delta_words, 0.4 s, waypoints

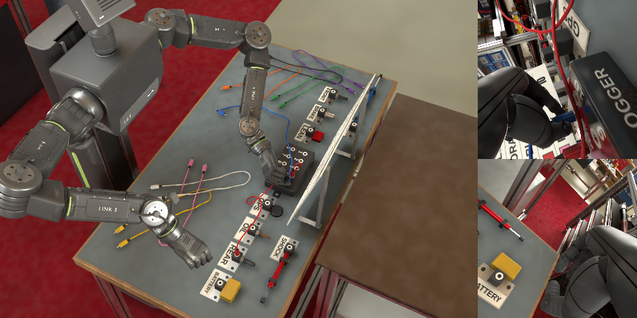R -142 1183 629, 0 100 0, 89 0 -47, 5, tips 15 26 91, 15 52 92, 5 37 62, -8 34 56, -18 32 50. L 112 1329 980, 83 53 -20, 23 1 97, 0, tips 13 -32 104, 13 -52 106, 6 -38 53, -8 -36 47, -18 -35 43. Base. Camera 1381, -2 78 63, 100 3 0

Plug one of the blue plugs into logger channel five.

R right 1 close 1t500500500i500500500m499500500r499500500l500500500 L left 5 away 2 tipaway 0 open 4t500503500i500497500m500500500r500500500l500500500 B500500500
